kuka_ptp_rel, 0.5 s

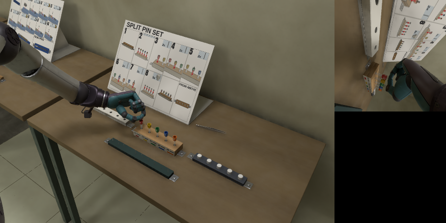R joints -53 92 -19 53 113 -60 -117, 623 240 71, 24 -89 -39, 97 26 0, 0, tips 18 40 106, 19 51 108, 7 44 65, -10 42 58, -21 41 52. Torso joints 838. Base. Camera 181 -442 725, 50 62 -61, 78 -63 0

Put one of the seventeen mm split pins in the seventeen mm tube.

PTP_REL {A1 -0.02, A2 0.34, A3 -0.08, A4 -0.41, A5 -0.04, A6 -0.36, A7 0.09}
GRIP(8.5)
SET_thumb({thumb_x -0.8, thumb_y -13.4, thumb_z 2.0})
SET_index({index_x -1.8, index_y 16.2, index_z 2.2})
SET_middle({middle_x -0.9, middle_y 1.1, middle_z 6.0})
SET_ring({ring_x 0.1, ring_y -0.3, ring_z 6.1})
SET_little({little_x -0.4, little_y 0.2, little_z 3.9})
